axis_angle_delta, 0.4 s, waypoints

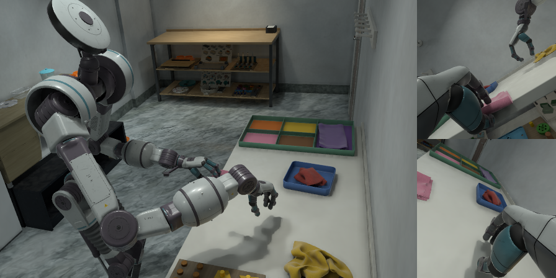R 739 -76 78, 5 7 -100, 57 82 9, 41, tips 21 27 153, 30 88 154, 6 88 155. L 481 204 18, 70 -7 -71, -70 8 -71, 23, tips 22 -36 153, 30 -79 155, 6 -79 155. Base. Camera 842 -1306 1024, -21 87 -45, 98 20 -7

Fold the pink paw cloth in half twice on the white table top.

right position: 0.0 0.0 0.0; gripper: 4.1; thumb: 0.0 0.1 0.0; middle: 0.0 0.0 0.0
left position: -0.1 0.0 0.5; gripper: 0.8; thumb: 0.0 -0.8 0.0; index: 0.0 0.8 0.0; middle: 0.0 0.8 0.0
base: 0.0 0.0 0.0
